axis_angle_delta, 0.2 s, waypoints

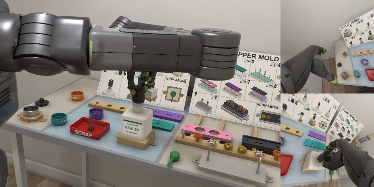R 359 -407 189, 2 0 -100, 75 -66 1, 33, tips 15 22 124, 24 69 125, 6 70 125, -10 43 56, -22 41 51. L 498 -81 471, 0 0 -100, -100 0 0, 96, tips 15 12 123, 21 -106 124, 4 -106 125, -13 -107 122, -28 -104 102. Camera -523 -413 516, 93 0 -36, 2 -100 5

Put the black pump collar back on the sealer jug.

right position: -0.1 0.0 -0.1; rotation: -0.02 0.07 -1.00 10.0; gripper: 1.8; thumb: 0.1 2.8 -0.8; index: -0.2 -1.4 -0.4; middle: 0.0 -1.5 -0.5; ring: 0.0 0.0 0.0; little: 0.0 0.0 0.0
left position: 0.0 0.0 0.0
